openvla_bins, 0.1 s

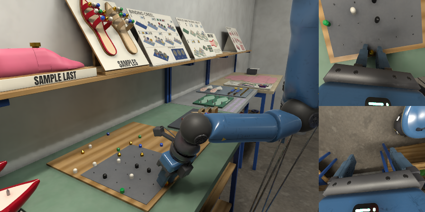R 747 193 1332, 0 96 28, -53 24 -81, 94. L 19 220 659, -30 75 59, 76 -18 62, 25. Base. Camera 1243, 0 -96 -28

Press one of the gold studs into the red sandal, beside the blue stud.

128 128 128 128 128 128 255 128 128 128 128 128 128 0 128 128 128
